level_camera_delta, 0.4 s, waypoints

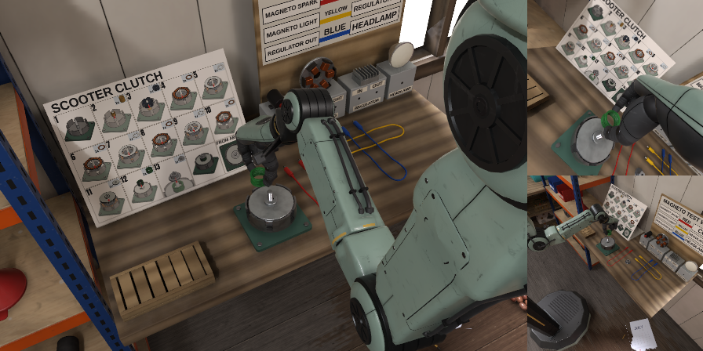R -53 711 693, -2 100 1, -62 -2 78, 20, tips 20 28 148, 20 81 150, 8 53 76, -13 51 68. Camera 856, -4 72 69, 100 6 0

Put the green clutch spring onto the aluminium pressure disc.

R524511484499524499485t501513498i502487497m500500500r500500500
